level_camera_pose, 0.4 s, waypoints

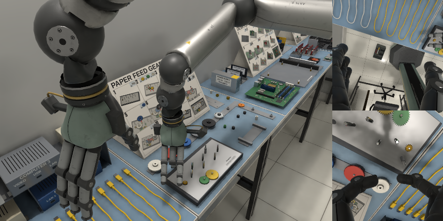R 3 545 550, 3 100 0, -15 1 -99, 28, tips 0 -24 129, 23 103 129, 0 22 131, -23 100 131. L -115 305 286, 0 100 0, 49 0 87, 126, tips 0 76 145, 23 -74 147, 0 -74 147, -23 -74 147. Base. Camera 1426, -3 55 84, 100 5 0
R501636388503600500485501401028t500500500i500500500m500500500r500500500 L471576321500600500549500587126t500500500i500500500m500500500r500500500 B500500500

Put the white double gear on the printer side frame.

R486639395500600499444499417028m500499500r500503498
